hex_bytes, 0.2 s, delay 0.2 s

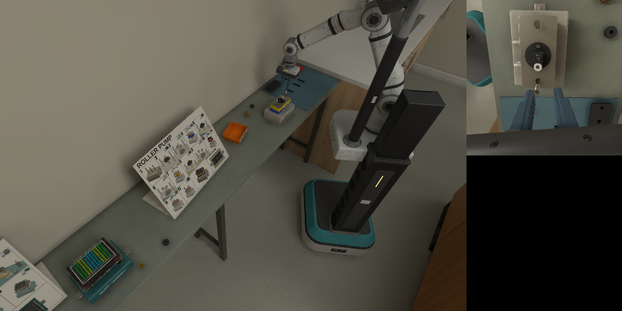R 281 896 1282, 0 100 0, -83 -1 55, 24. Base. Camera 1947, 0 75 66, 100 0 0

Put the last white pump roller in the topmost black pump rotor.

5D382E88E7FF7FB576C7E800800800
